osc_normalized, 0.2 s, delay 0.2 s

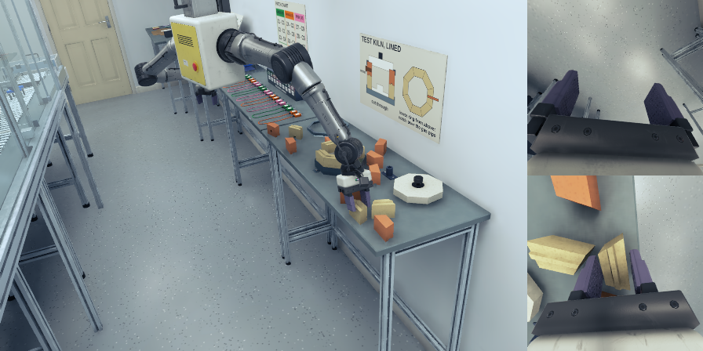R 35 -875 900, -7 -30 -95, -97 23 0, 41. L 170 522 882, 0 0 -100, 50 -87 0, 94. Base. Camera -732 -1691 1636, 42 77 -48, 84 -53 -12

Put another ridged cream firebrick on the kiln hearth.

[0.000, 0.000, 0.000, 0.000, 0.000, 0.000, 0.22, 0.000, 0.000, 0.000, 0.000, 0.000, 0.000, -1.00, 0.000, 0.000, 0.000]
